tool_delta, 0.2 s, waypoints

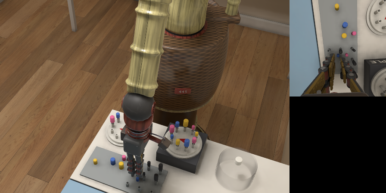R -9 979 628, -1 100 -2, 40 2 92, 15. Camera 1058, 1 73 69, 100 -1 0

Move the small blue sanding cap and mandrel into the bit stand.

R500500512498499500500
